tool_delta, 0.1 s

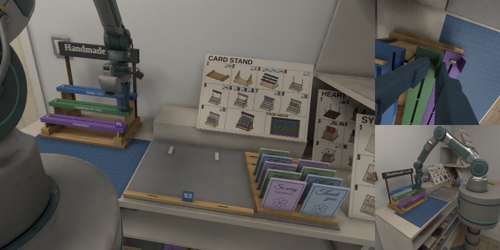R -233 335 788, 0 100 0, -13 0 -99, 16. Base. Camera 478, 4 45 89, 100 -8 0

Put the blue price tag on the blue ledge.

R500500479500500500493 B500500500
